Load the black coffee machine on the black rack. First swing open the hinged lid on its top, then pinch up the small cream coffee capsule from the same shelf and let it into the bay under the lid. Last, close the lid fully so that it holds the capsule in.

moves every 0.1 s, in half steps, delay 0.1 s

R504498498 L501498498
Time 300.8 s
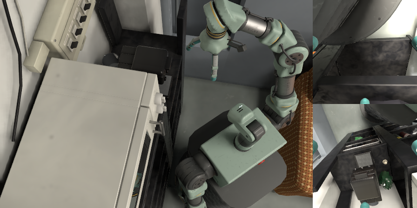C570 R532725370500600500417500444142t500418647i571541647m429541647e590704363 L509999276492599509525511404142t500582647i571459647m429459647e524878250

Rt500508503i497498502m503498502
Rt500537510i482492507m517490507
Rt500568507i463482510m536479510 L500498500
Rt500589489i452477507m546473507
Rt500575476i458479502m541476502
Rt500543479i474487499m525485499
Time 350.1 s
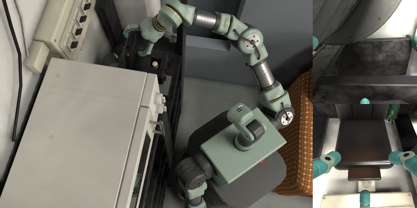C570 R464744399439579507446466423080t500452647i541524647m459524646e564725386 L509999276492599509525511404142t500582647i571459647m429459647e523878250

R493526500
R497524500499502502500
R498520499
hold
R504504498
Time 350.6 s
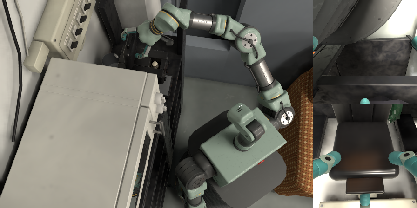C570 R461750400439579508446466423080t500452647i541524647m459524646e563727389 L509999276492599509525511404142t500582647i571459647m429459647e524878250

hold
hold
hold
R512498497
R521500495
R530500497501500498500
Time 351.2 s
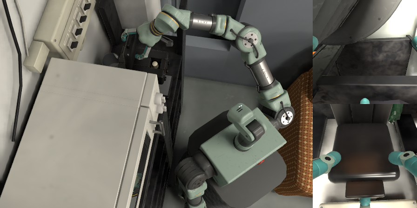C570 R461751400439579508446465423080t500452647i541524647m459524646e564728389 L509999275492599509525511404142t500582647i571459647m429459647e524878250

R532498496
R536496494500500497500
R537496493
R541498491500498497500m501499500
R541500491500498497500
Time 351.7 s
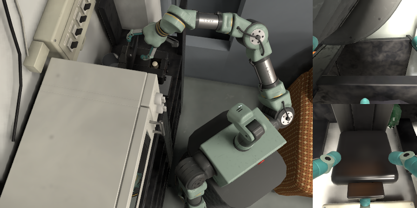C570 R467751399440579508446466423081t500452647i541524647m458525646e570726391 L509999276492599509525511404142t500582647i571459647m429459647e523878250

R544502490
R546502491498500496500m502498500
R550506489
R550508489498500496500
R551512488500500497500
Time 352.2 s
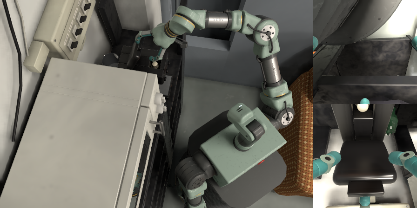C570 R476752397441581507445467423080t500452647i541524647m458524647e578724394 L509999276492599509525511404142t500582647i571459647m429459647e523878250

R548514488500500497500
R548516488501500496500m502499500
R547520490499500494500
R546524491
R544526490498500496500
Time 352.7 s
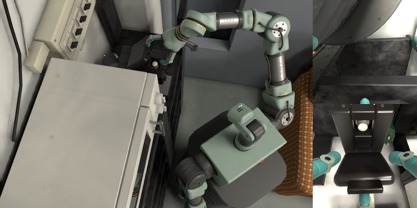C570 R486756395444582507444468423080t500452647i541524647m458523647e588723396 L509999276492599509525511404142t500582647i571459647m429459647e523878250

R543528492m502500500
R540530492498500496500
R537532493
R534534490499500494500
R530534492
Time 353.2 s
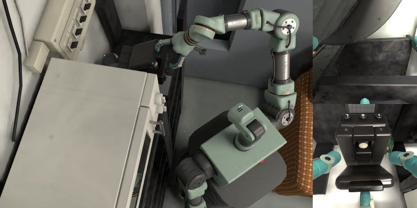C570 R495763394446584506444469424080t500452647i541524647m459524647e595724399 L509999276492599509525511404142t500582647i571459647m429459647e523878250

R527534493501500496500m501499500
R526532494500500497500
R525532493500500497500
R521530495500500497500m500499500
R518528496500500497500
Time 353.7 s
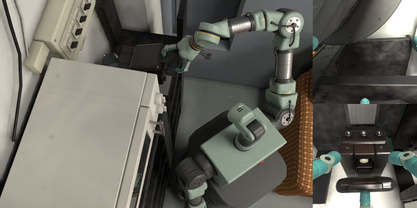C570 R501770393448585506443470424079t500452647i541524647m459524647e600726402 L509999276492599509525511404142t500582647i571459647m429459647e523878250

R515526496
R514524495500500497500
R511522495e503502502
R510518497500500497500e502502501
R507512498e502500501
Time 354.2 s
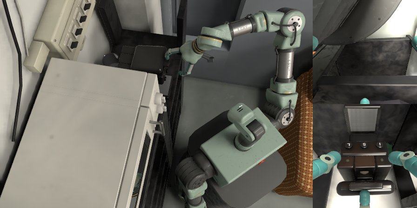C570 R504777392449586506442471424079t500452647i541524647m459524647e602727403 L509999276492599509525511404142t500582647i571459647m429459647e523878250

R504504498
hold
Rm500501500
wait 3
R500498497
hold
hold
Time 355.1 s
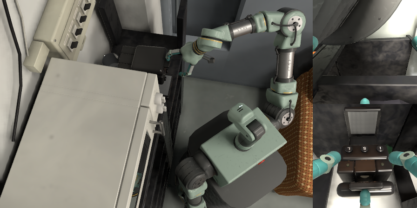C570 R504778392450586505442471424080t500452647i541524647m459524647e602727403 L509999276492599509525511404142t500582647i571459647m429459647e523878250

R501500496
R502502497
R502504497
R504504498
R502504497
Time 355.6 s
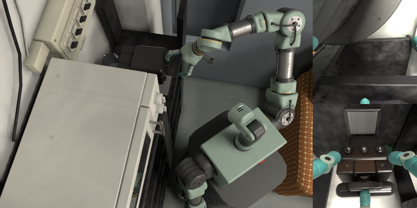C570 R504779392450586505442471424080t500452647i541524647m459524647e602727403 L509999276492599509525511404142t500582647i571459647m429459647e523878250

R502506497m499499500
R502506497
hold
R504502498
R503502500
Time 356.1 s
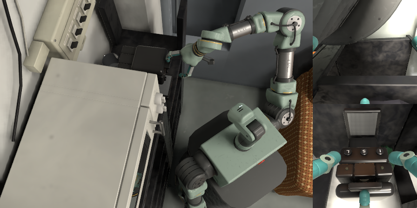C570 R504781392450586505442471424080t500452647i541524647m458524647e602727404 L509999276492599509525511404142t500582647i571459647m429459647e523878250

R504504498
hold
R502502497m501500500
hold
R502502497
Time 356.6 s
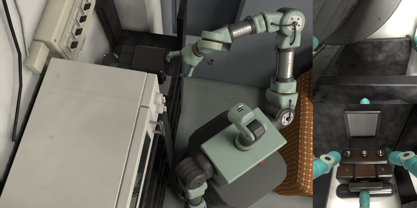C570 R505781392450586505442471424080t500452647i541524647m458524647e602728404 L509999276492599509525511404142t500582647i571459647m429459647e523878250

hold
R502502497
Rm501500500
R502502497
hold
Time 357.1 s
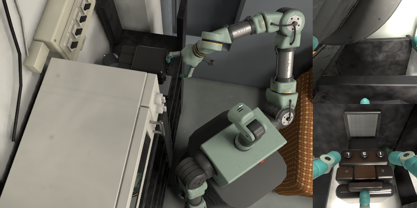C570 R505782392450586505442471424080t500452647i541524647m458524647e602728404 L509999276492599509525511404142t500582647i571459647m429459647e523878250

R501502498
R501502498
R501502498
R501502498
hold
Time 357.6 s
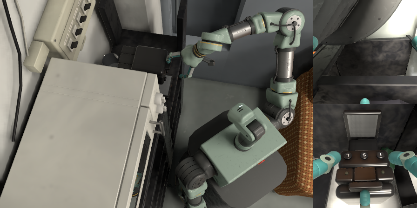C570 R505783392450586505442471424080t500452647i541524647m458524647e602728405 L509999276492599509525511404142t500582647i571459647m429459647e523878250

R501502498
hold
R503502500
R500504500
R500504500
hold
Rm502498501
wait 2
R501500498m502497500
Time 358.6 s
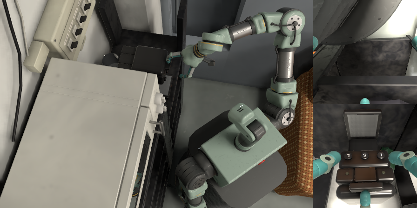C570 R505783392449586506442471424081t500452647i541524647m458525647e602729405 L509999276492599509525511404142t500582647i571459647m429459647e523878250

R502494497t500496500i504502500m498499500
R502488497t500487500i512506500m490504500
R504480495t500480500i518510500m480510500
R505474496t500478500i522512500m477514500
R508470496t500478500i519511500m477514499
R504470498t500487500i512507499m474516495
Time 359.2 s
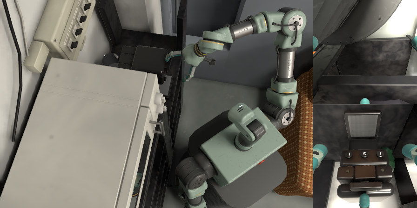C570 R506781392450587505442471424115t500432647i559534647m448529649e603728404 L509999276492599509525511404142t500582647i571459647m429459647e523878250

R498470499m474515491
R498470499t500499500m478513490
R500470497m483510491
R506468495
R513466492m506496503
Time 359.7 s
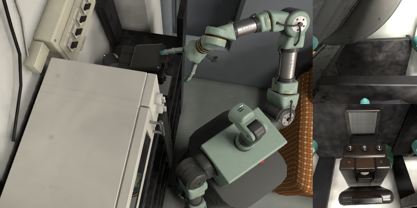C570 R507775392450586505442471424142t500418647i571541647m417548640e605726403 L509999276492599509525510404142t500582647i571459647m429459647e523878250

R520464493m512493507
R523466492m511494505
R524466495m506497502
R522468494
R519470494
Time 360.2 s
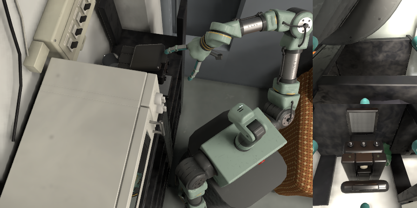C570 R511768391450586506442471424142t500418647i571541647m428541646e608724401 L509999276492599509525511404142t500582647i571459647m429459647e523878250

R519472494
R521474495
R522474494
R522476494
R519478494
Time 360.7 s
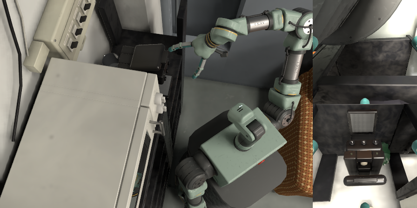C570 R515763390450586505442471424142t500418647i571541647m429541646e612723399 L509999276492599509525511404142t500582647i571459647m429459647e523878250

R518480496
R517482497
R517484497
R515486496
hold
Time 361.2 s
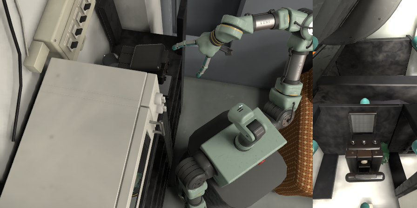C570 R519759390450586505442471424142t500418647i571541647m429541646e615722398 L509999276492599509525511404142t500582647i571459647m429459647e523878250

hold
hold
hold
R494500498
R490500497
R483502500
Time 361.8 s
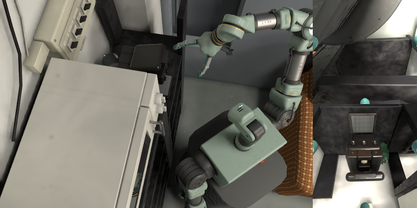C570 R519758390450586505442471424142t500418647i571541647m429541646e616722398 L509999276492599509525511404142t500582647i571459647m429459647e523878250

R480502500
R477506501
R474508501
R470510500
R466510502
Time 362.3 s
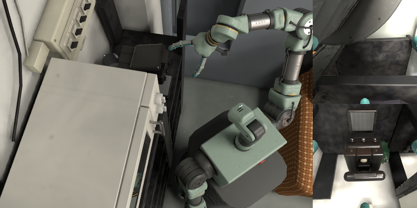C570 R514760390450587505442471424142t500418647i571541647m429541646e612722398 L509999276492599509525511404142t500582647i571459647m429459647e523878250

R463514503
R462518505
R458522507
R456522505
R458526507
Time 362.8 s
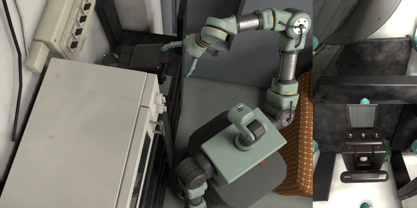C570 R507763392450587505442471424142t500418647i571541647m429541646e604723399 L509999276492599509525511404142t500582647i571459647m429459647e523878250

R459528505
R466530505e469508505
R474530501
R491530499
R504530495
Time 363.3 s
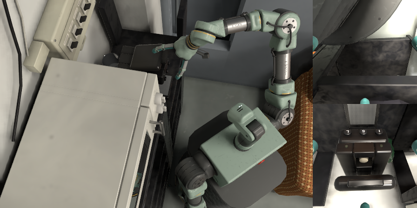C570 R498770393450587505442471424142t500418647i571541647m429541646e596724400 L509999276492599509525511404142t500582647i571459647m429459647e523878250

R515530496
R521530495
R522528496
R522528496
R520528497
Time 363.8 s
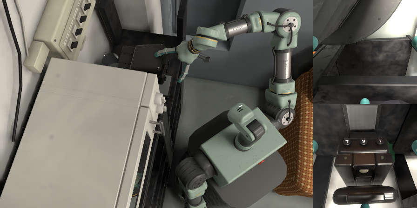C570 R500777393450586506442471424142t500418647i571541647m429542646e598726402 L509999276492599509525511404142t500582647i571459647m429459647e523878250

R515526496
R512520497m501499501
R510516497
hold
hold
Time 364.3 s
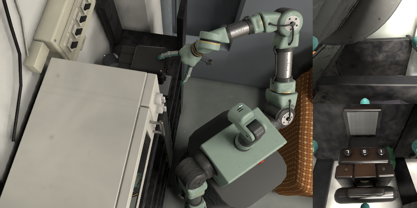C570 R503782392450586506442471424142t500418647i571541647m428542646e601728404 L509999276492599509525511404142t500582647i571459647m429459647e523878250

Rm501498501
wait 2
R502500497
R504502498
R504504498
R504504498m502499500
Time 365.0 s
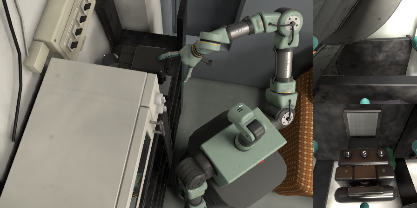C570 R503783392450586505442471424142t500418647i571541647m429541647e601728405 L509999276492599509525511404142t500582647i571459647m429459647e523878250

R504506498
Rm501500500
R502504497
R502502497
R502502497
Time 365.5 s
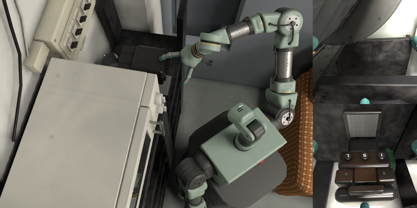C570 R504784392450586505442471424142t500418647i571541647m429540647e601729405 L509999276492599509525511404142t500582647i571459647m429459647e523878250

R501502498
hold
R500502497
Rm501500501
R500502497
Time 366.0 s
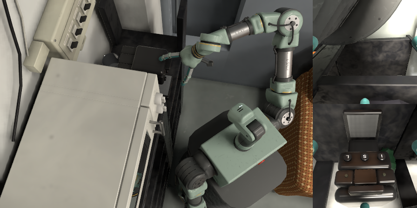C570 R504785392450586505442471424142t500418647i571541647m429541646e601729405 L509999276492599509525511404142t500582647i571459647m429459647e523878250

R501502498
R501504498
hold
hold
R500504497m503498501
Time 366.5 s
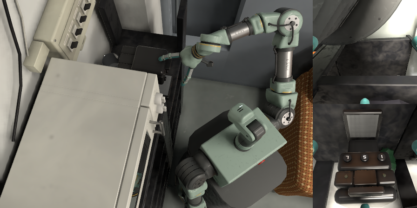C570 R504786392449586506442471424142t500418647i571541647m427542646e601729405 L509999276492599509525511404142t500582647i571459647m429459647e523878250

R501504498
R501506498m504498501
R501506498m505497502
hold
R501506496m506496503
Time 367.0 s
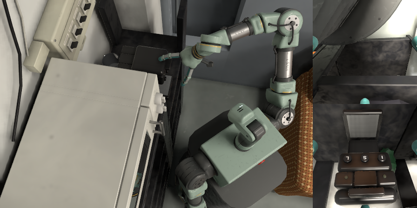C570 R504786392449586506442471424142t500418647i571541647m427543645e601729406 L509999276492599509525511404142t500582647i571459647m429459647e523878250

Rm506495503
R502508497m507495504
Rm508495504
R501508498m509495505
R500508500m511494505
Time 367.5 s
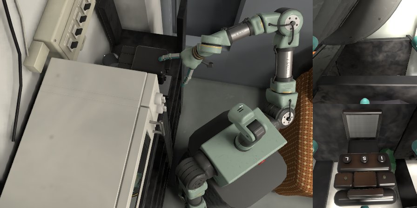C570 R504787392448585506443471424142t500418647i571541647m425543645e601730406 L509999276492599509525511404142t500582647i571459647m429459647e523878250

R500510500m512493505
hold
R500512497m513492506
R500512497m514491506
Rm515490506
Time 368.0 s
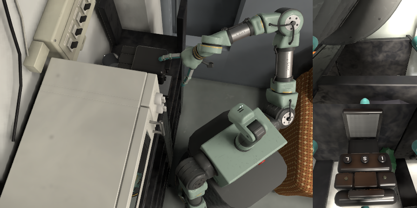C570 R504787392448585506443470423142t500418647i571541647m425544645e602730406 L509999276492599509525511404142t500582647i571459647m429459647e523878250

R500512497
R500514497m516489507
Rm517489507
Rm518488507
Rm519488508
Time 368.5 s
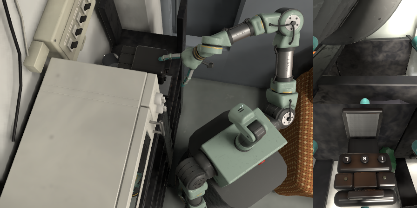C570 R504787392447584506443470423142t500418647i571541647m425543644e602730406 L509999276492599509525511404142t500582647i571459647m429459647e523878250

Rm520487508
Rm521487508
Rm522486508
R501510498
R502506497m523486508
R502498497m524485508
R502492497
R502486497m523486507
R505480496
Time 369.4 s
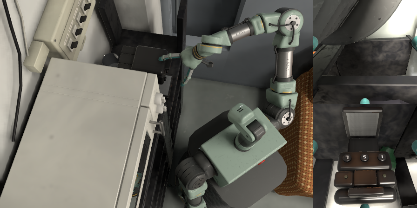C570 R503786392447585506443470423142t500418647i571541647m429541647e602730406 L509999276492599509525511404142t500582647i571459647m429459647e523878250

R510472497
R511468495m515491504
R511464495m509494502
R511464495m501499501
R514462495m488507497
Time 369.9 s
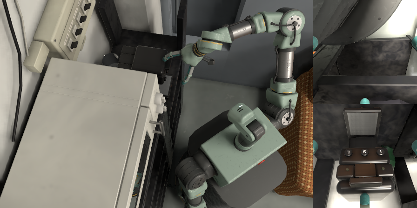C570 R505781392450586506442471424134t500418647i571541647m447530652e602728404 L509999276492599509525511404142t500582647i571459647m429459647e523878250

R518464493m484510495
R522466494m486509495
R525468493
R526470494
R526474494
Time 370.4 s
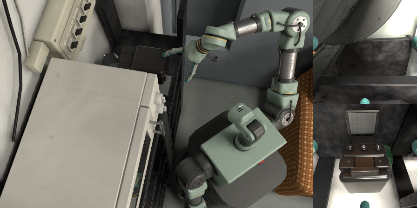C570 R508773391450586505442471424142t500418647i571541647m431540648e606726402 L509999276492599509525511404142t500582647i571459647m429459647e523878250

R524476495
R522480494
R522482494
R519486494
R516488495
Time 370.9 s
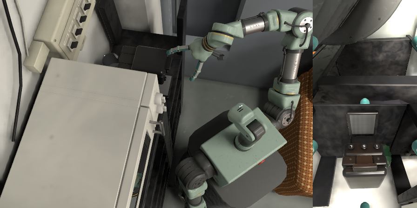C570 R513769391450586505442471424142t500418647i571541647m430541647e610725401 L509999276492599509525511404142t500582647i571459647m429459647e523878250

hold
hold
hold
hold
hold
